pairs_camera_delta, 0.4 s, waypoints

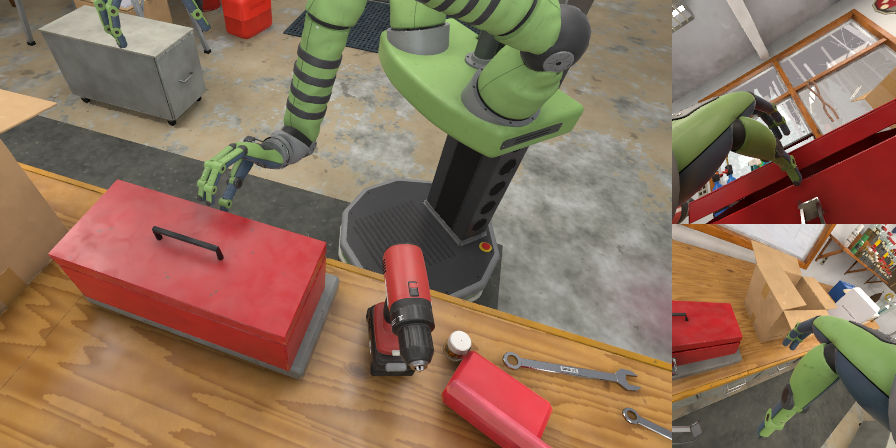R -292 -328 677, -4 65 76, -90 31 -31, 118, tips 15 -28 141, 23 110 144, 6 110 144. L -204 -32 684, -43 85 -30, 11 38 92, 59, tips 15 -4 145, 23 -77 143, 6 -78 144. Camera 699, 5 -65 -76

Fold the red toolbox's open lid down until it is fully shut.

R: position x=+0 y=+0 z=+0 | L: position x=-1 y=+5 z=+6 grip=-1 thumb thumb_x=+1 thumb_y=+0 thumb_z=+0 index index_x=+0 index_y=-1 index_z=+1 middle middle_x=+0 middle_y=+0 middle_z=+0
